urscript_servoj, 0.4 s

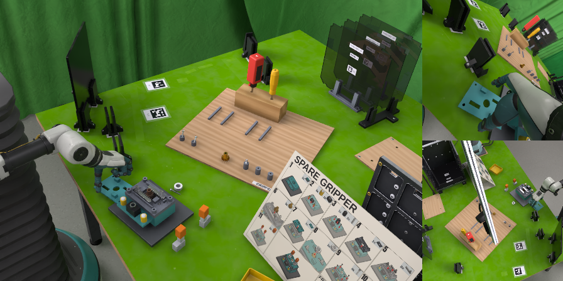R joints -23 8 114 7 -53 -8, 314 -266 48, 0 -9 -100, 99 17 -1, 95, tips 15 -9 124, 23 100 126, 6 102 125, -10 40 66, -21 39 60. Torso joints 455. Base. Camera -92 -1220 1088, 48 58 -66, 78 -62 3
servoj([-0.4080, 0.1459, 1.9825, 0.1191, -0.9332, -0.1372])
rq_move(3)
set_thumb([0.015, -0.009, 0.124])
set_index([0.023, 0.100, 0.126])
set_middle([0.006, 0.102, 0.125])
set_ring([-0.010, 0.040, 0.066])
set_little([-0.021, 0.039, 0.060])
set_torso([0.455])
set_base([0.000, 0.000, 0.0000])

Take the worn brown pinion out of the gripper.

servoj([-0.4253, 0.2842, 2.1135, 0.2365, -1.0239, -0.0297])
rq_move(80)
set_thumb([0.015, 0.009, 0.124])
set_index([0.024, 0.087, 0.125])
set_middle([0.006, 0.084, 0.125])
set_base([0.000, 0.000, -0.0003])
